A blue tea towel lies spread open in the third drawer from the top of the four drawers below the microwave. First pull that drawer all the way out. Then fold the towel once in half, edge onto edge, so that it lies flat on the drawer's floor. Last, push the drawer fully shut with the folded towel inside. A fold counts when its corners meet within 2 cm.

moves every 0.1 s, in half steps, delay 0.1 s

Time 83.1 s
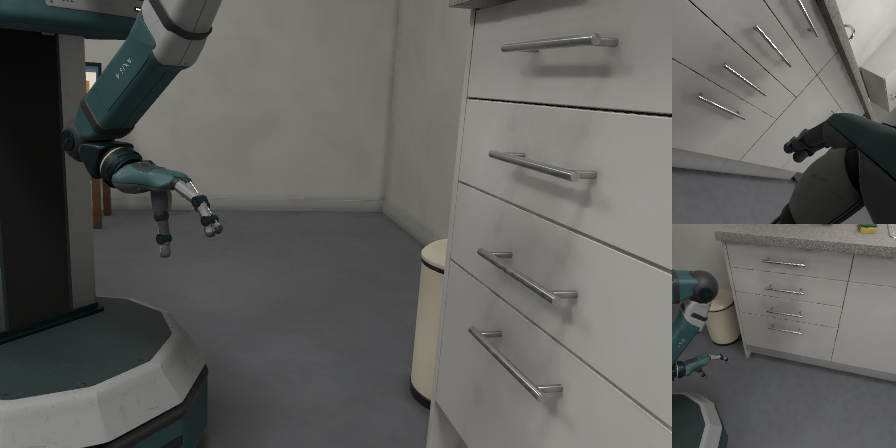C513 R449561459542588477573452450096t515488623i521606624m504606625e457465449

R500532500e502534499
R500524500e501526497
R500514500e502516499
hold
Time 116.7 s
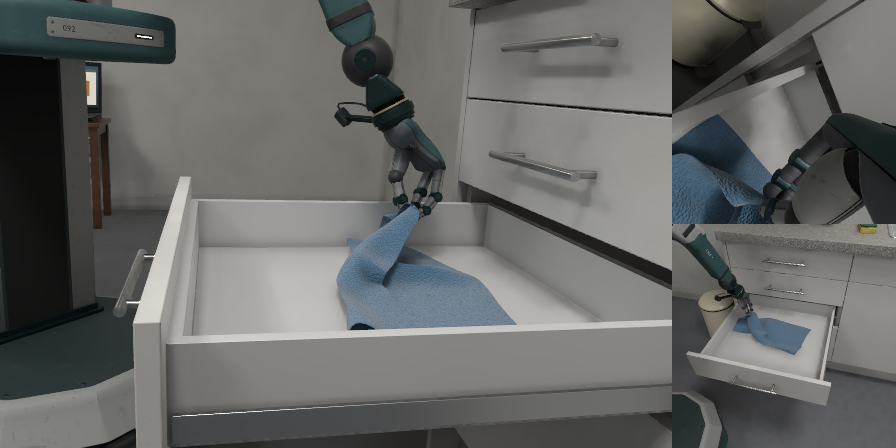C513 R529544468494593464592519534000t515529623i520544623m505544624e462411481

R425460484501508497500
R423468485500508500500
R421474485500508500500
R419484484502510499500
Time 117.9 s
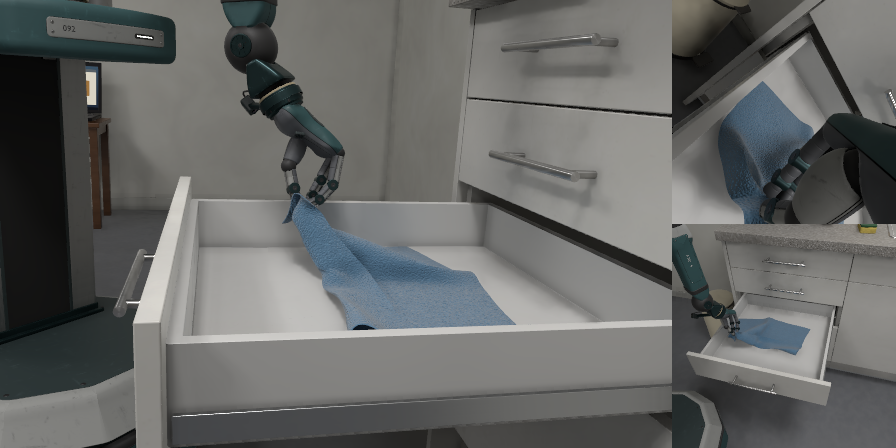C513 R493543462493595471598511513000t514529623i520544623m505544624e455402474

R500500500
hold
hold
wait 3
R490506497504508499500
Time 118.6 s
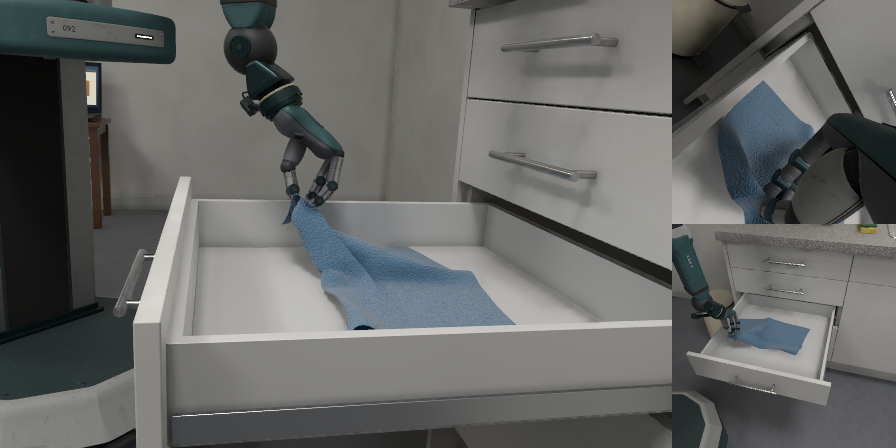C513 R493543462493595471598511513000t514529623i520544623m505544624e455402474

R480512497507516495500
R470520494510522494500
R463524493512526493500
R458528493514530492500
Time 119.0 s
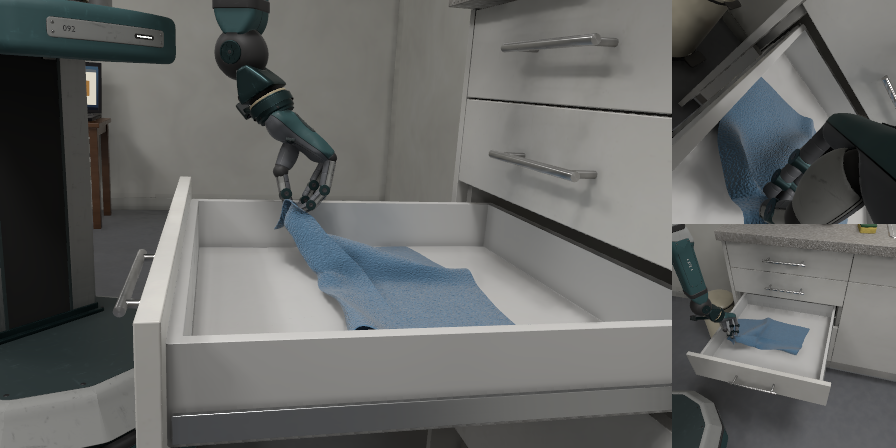C513 R488546461493597477600508502000t514529623i520544623m505544624e456405471

R458530493516532492500
R457532493515532490500
R459536494515532490500
R460540496513530490500
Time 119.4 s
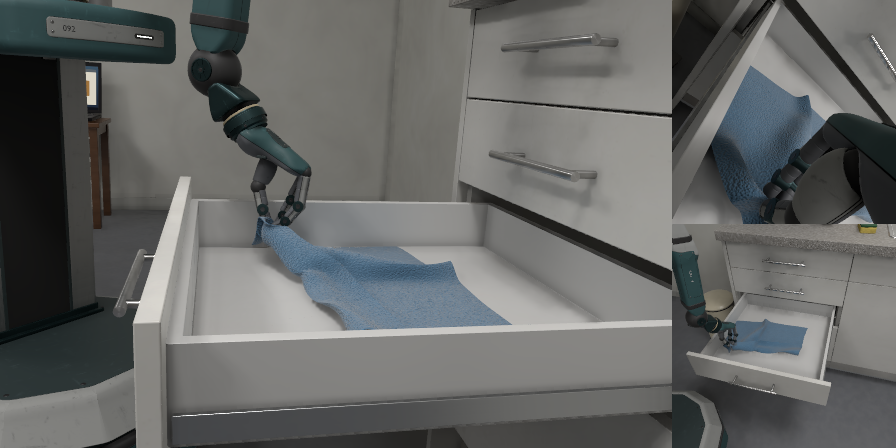C513 R480553461495599489598502481000t514529623i520544623m505544624e459412466

R464540495513528490500
R469534497510522492500
R476526499508516493500
R487514499505510496500
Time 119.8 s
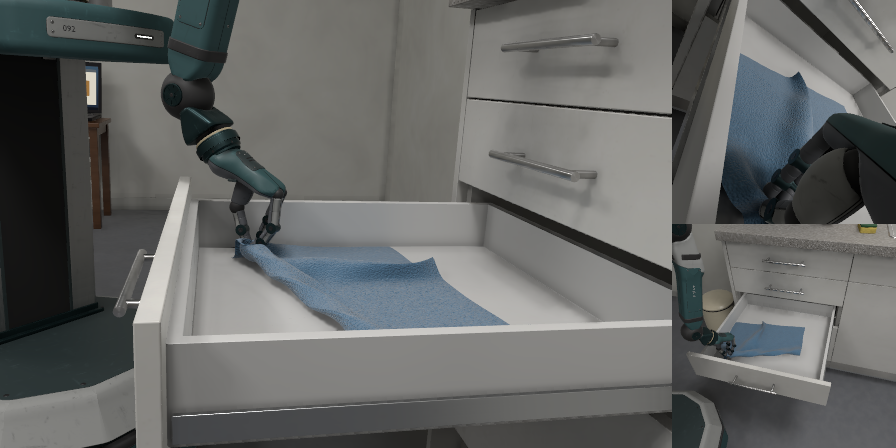C513 R473560461500600498593499463000t514529623i520544623m505544624e461422462

R495506498
hold
hold
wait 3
Rt501503500i501504501m499506501
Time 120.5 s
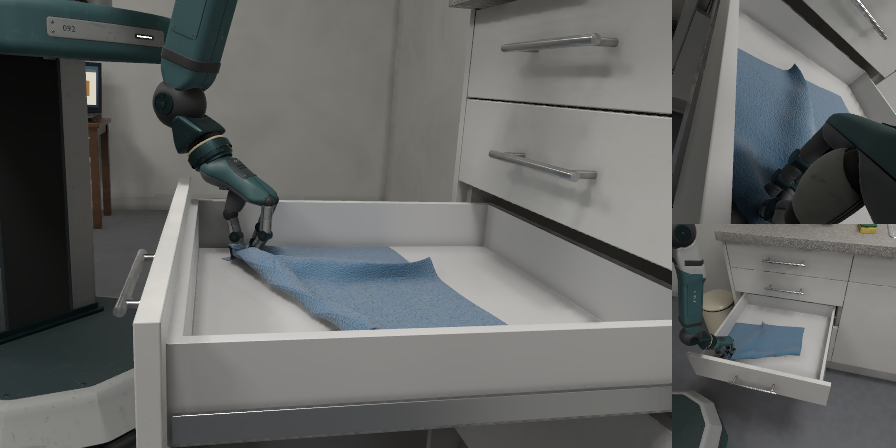C513 R472562461501600499592499461000t514529623i520544623m505544624e461423461

Rt501493501i501524505m499518502
Rt501485501i501531503m499533501
Rt500484501i500527501m500526500
Ri499517498
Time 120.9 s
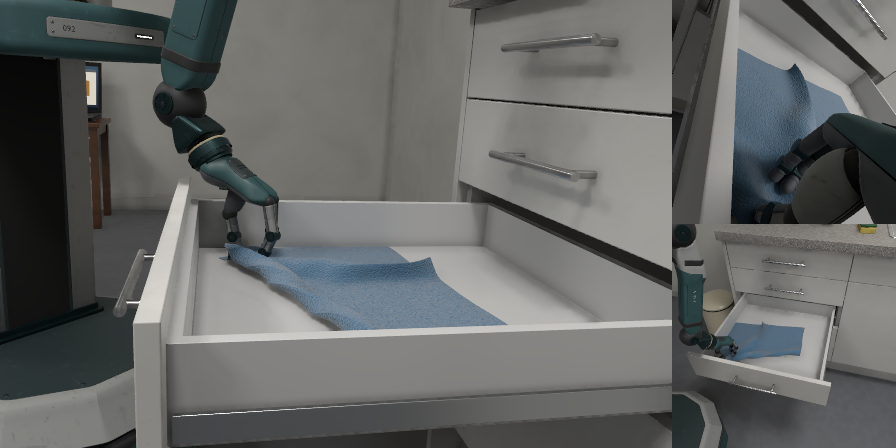C513 R472561460501600499592499461039t515518624i522571627m504573626e461423461

Rm500508499
Rt500498500i500505499
Rm500503500
hold
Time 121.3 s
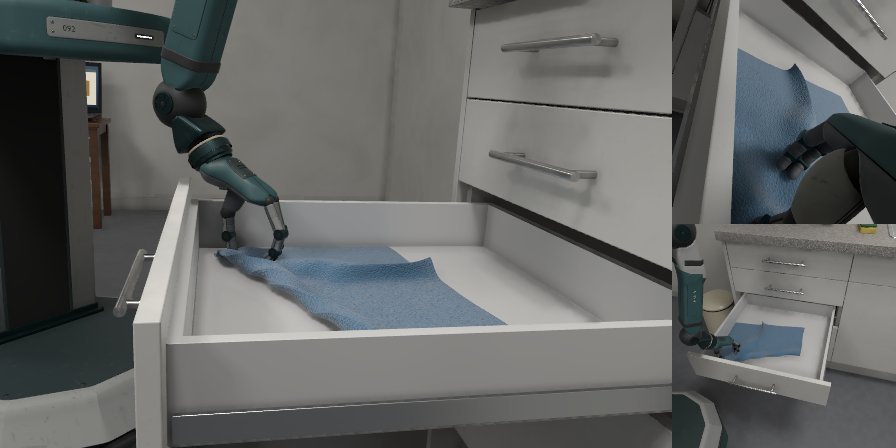C513 R472561460501600499592499461052t515513624i521581625m504580625e461423461

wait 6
R500498500
R500482500
R502462499
R513444484500502500500
R527436464501506502500
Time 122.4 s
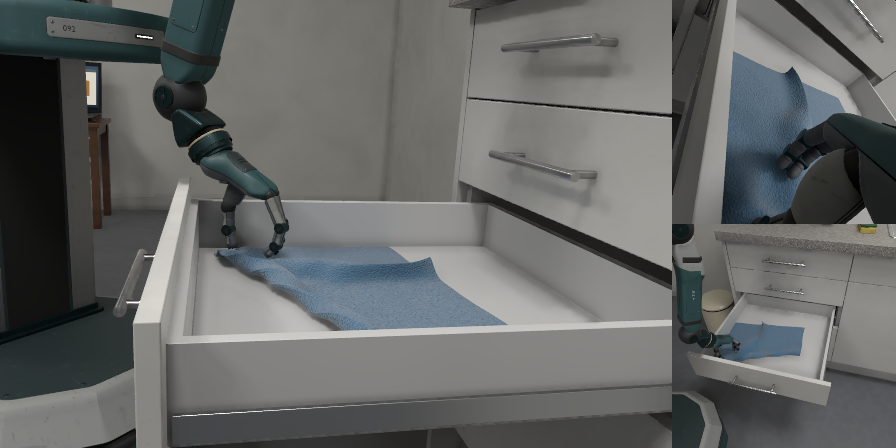C513 R472556460501600499592499460052t515513624i521581625m504580625e459416462

R540444442501510502500
R548458425501514502500
R554474413501514502500
R554482406501514502500
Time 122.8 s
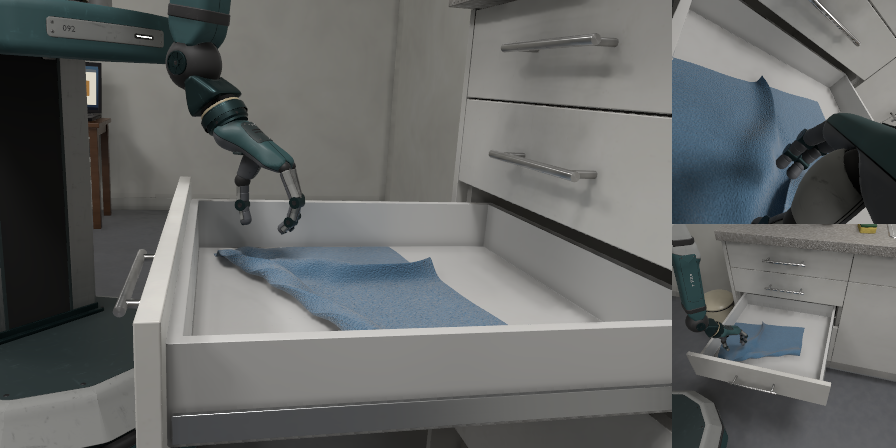C513 R481546448500600500589500453052t515513624i521581625m504580625e451405458

R551488405500514500500
R551490405500514500500
R551492405500512500500
R551492405497510499500
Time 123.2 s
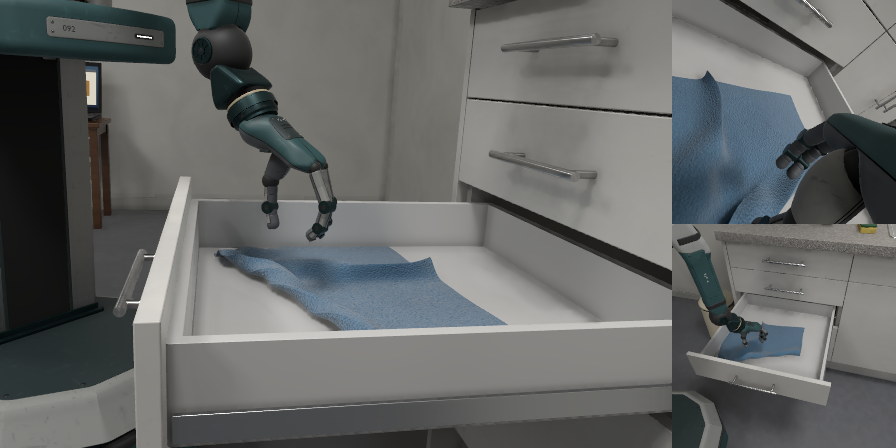C513 R492544429499600501584501445052t515513624i521581625m504580625e448406452

R548492408497510499500
R544492414499508498500
R537492430500506500500
R528494446500504500500
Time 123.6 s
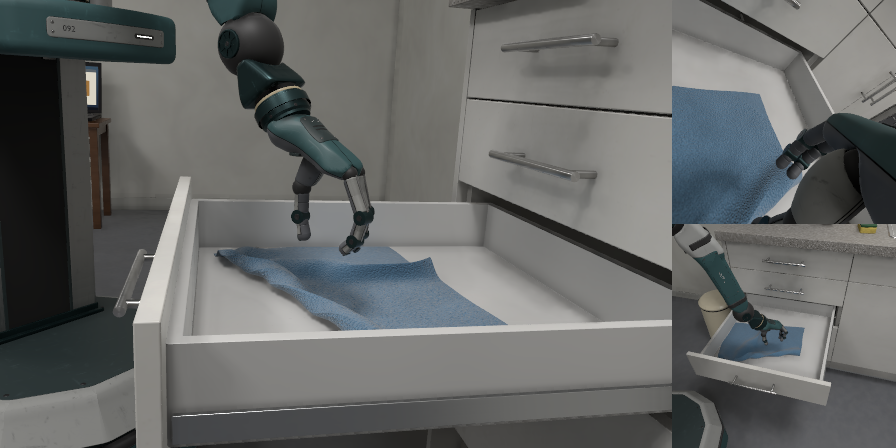C513 R502543411500600500580501440052t515513624i521581625m504580625e447410447

R516496468
hold
R499500498499500498500
hold
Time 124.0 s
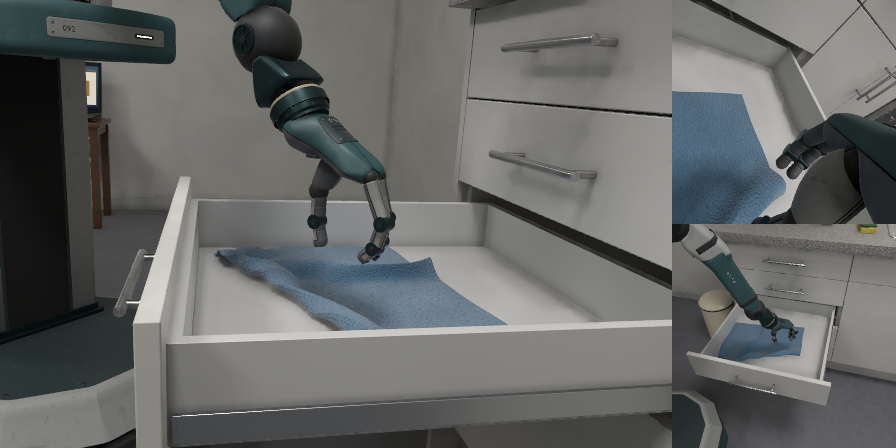C513 R505542406499600500579501439052t515513624i521581625m504580625e447412446

hold
R509510496496494501500t500506500i500495500m500495500
R521520492493488503500
R532530490487480505500i500495500m500495500
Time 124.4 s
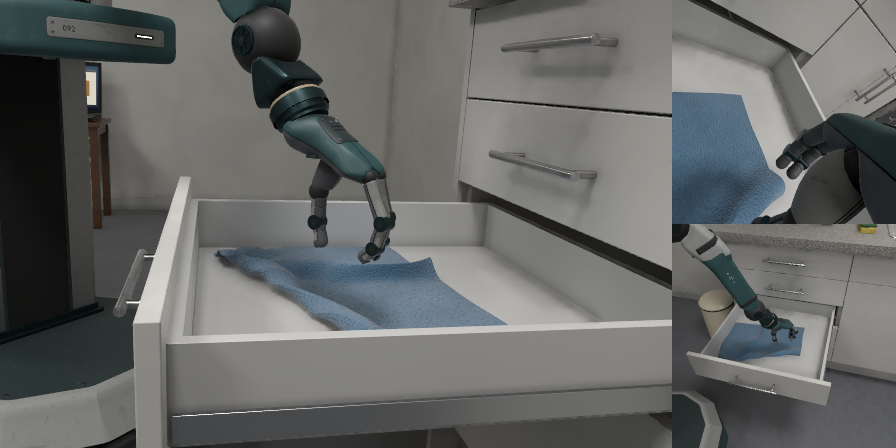C513 R506543405499600498581500441047t515516624i521578625m504578625e448414446

R538536487485476506500i500499500m500499500
R542538486482476505500t501506499i500496499m500498499
R542538486484478504500t500501500i500499500m500499500
R532530490486482503500t500505499i500496500m500497500
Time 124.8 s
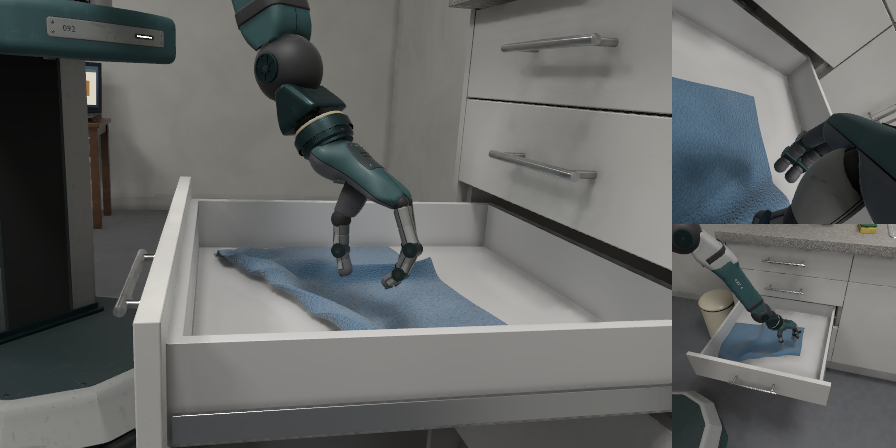C513 R514551402496599488589498455038t515521624i521574625m504574625e452424445

R525522492490486502500t500498501i500501501m500500501
R514512497494492500500
R506504500
Rt500499500
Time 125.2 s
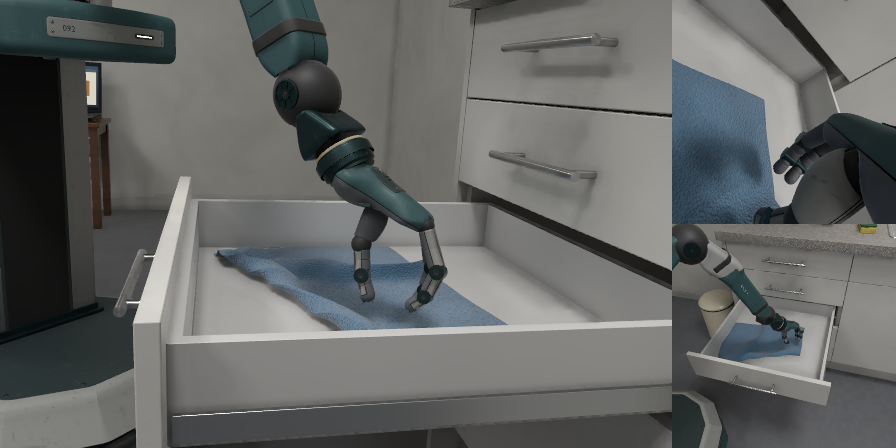C513 R518554400496598481593497462039t515520625i521574626m504574626e454428445

hold
R500502500
R497516497
R494532496
R494534496
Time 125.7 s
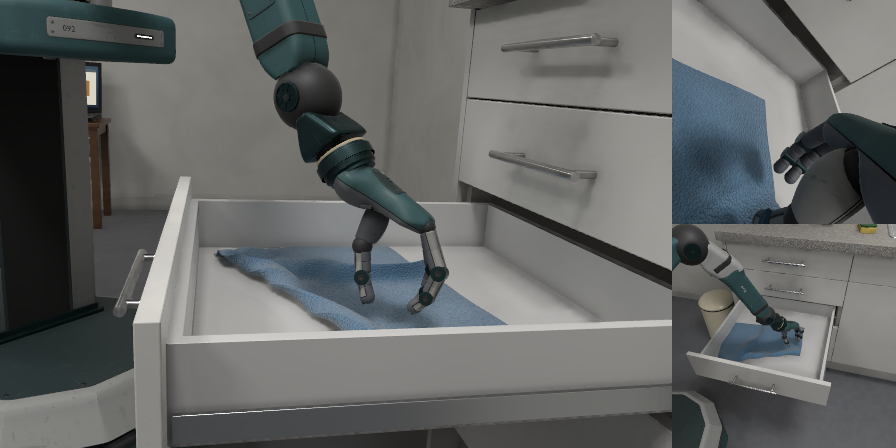C513 R518557400496598481593497462039t515520625i521574626m504574626e454431444

R496524495500500500500
R497518497
R497516497
hold
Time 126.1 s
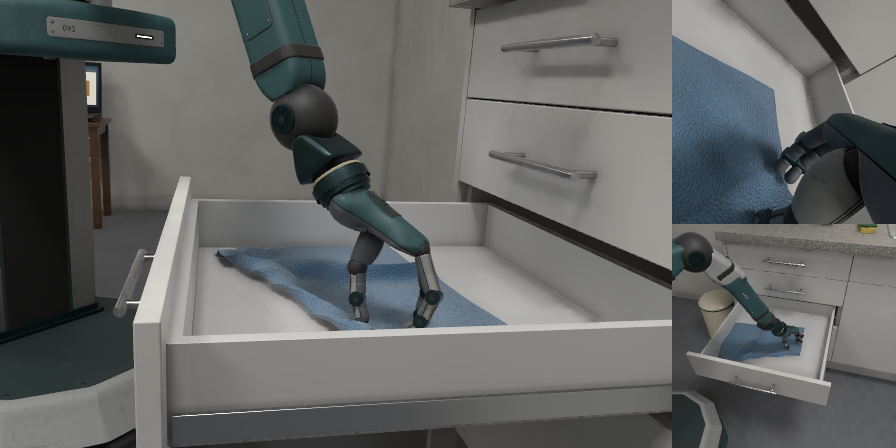C513 R517562400496598481592497462040t515520625i521574626m504574626e455435443

hold
hold
hold
Rt500505500i500494500m500494500
hold
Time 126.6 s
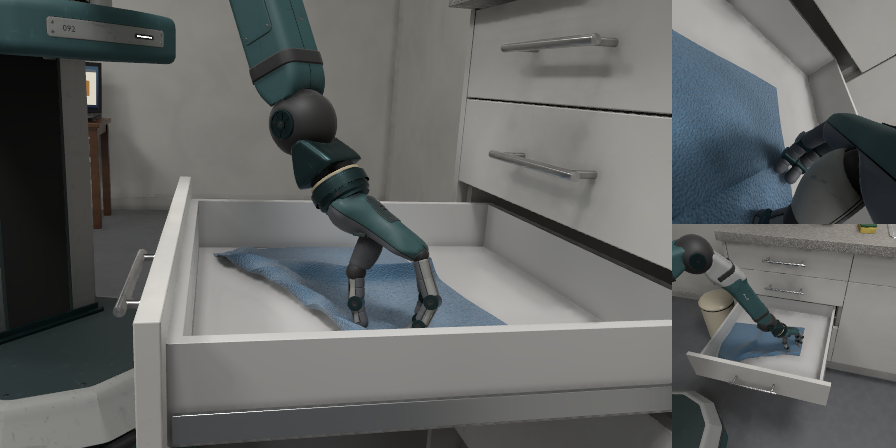C513 R517562399496598481592497462038t515520624i521573626m504573626e455435443

Rt500505500i500494500m500494500
Rt500505500i500494500m500494500
Rt500505500i500494500m500494500
Rt500505500i500493500m500494500
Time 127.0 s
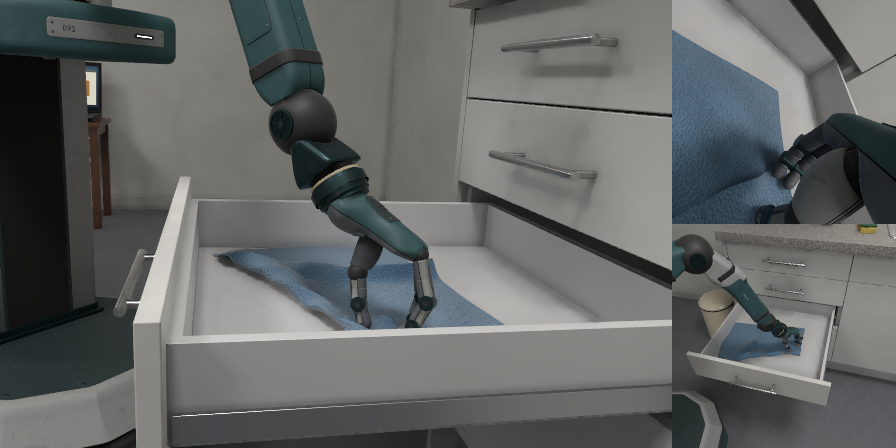C513 R517562399496598481592497462025t515525625i521566626m504565626e455435443

Rt501506500i500493500m500494500
Rt501506500i500493500m500494500
Rt501506499i500492499m500494499
Rt500506499i500491499m500494499
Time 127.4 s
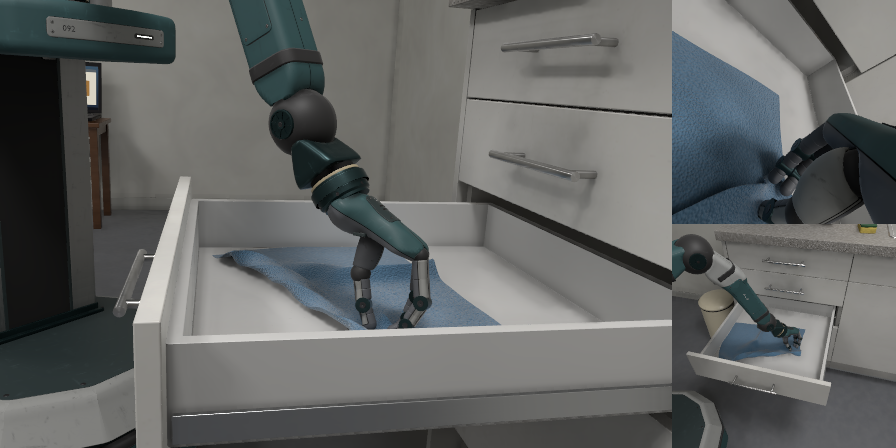C513 R517562399496598481592496462013t515531625i521559626m504557626e455435443

Rt500506500i500492499m500494500
Ri500493499m500495500
Rt500504500i500493499m500495500
Rt500506500i500494499m500495500
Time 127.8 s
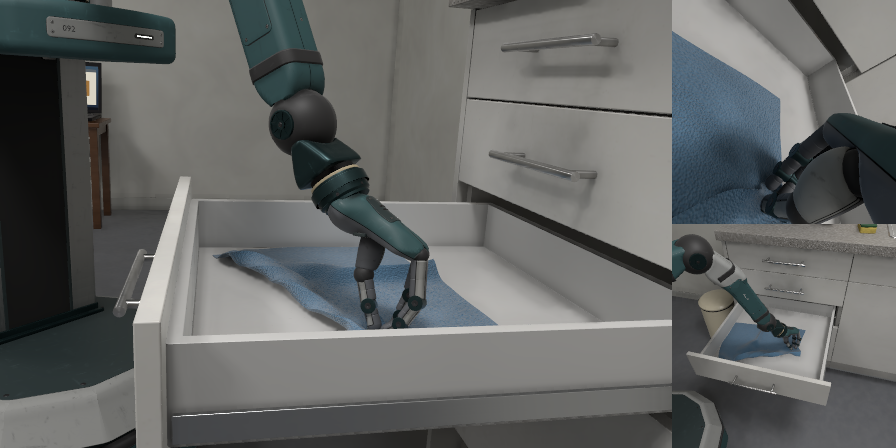C513 R517562399496598481592497462001t515535625i521551626m504551625e455435443

Rt500507500i500495499m500496500
Rt500507500
Rt501508499
Rt501508499
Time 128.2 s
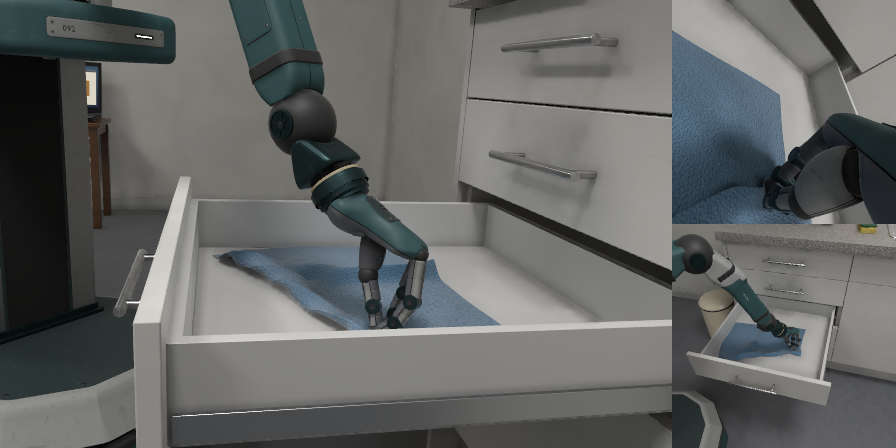C513 R517562399496598481592497462000t514540626i522548625m504548626e455435443

Rt501507498m500497499
Rt502511496i499494498m501496498
Rt502515494i498491497m501494497
hold
